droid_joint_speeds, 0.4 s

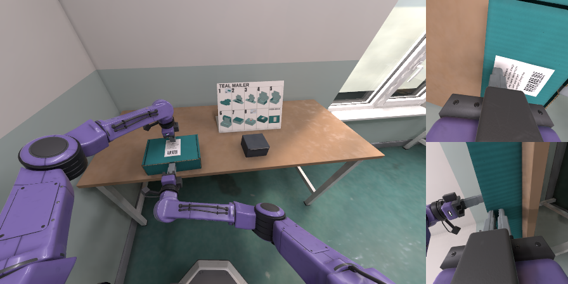R joints 47 -9 93 81 -60 94 -33, 513 193 67, 97 16 -20, -20 -3 -98, 10. L joints 102 29 67 65 -56 -85 -22, 667 218 98, 19 3 -98, -97 -16 -19, 0. Torso joints 694. Base. Head 1 45. Camera 130 1 614, 71 1 -70, 1 -100 0

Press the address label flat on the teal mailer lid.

[0.00, 0.00, 0.00, 0.01, -0.01, 0.01, -0.01, 0.89, 0.09, 0.14, -0.06, 0.33, -0.06, 0.05, 0.16, 1.00, 0.000, 0.000, 0.000, 0.000, 0.00, 0.00]
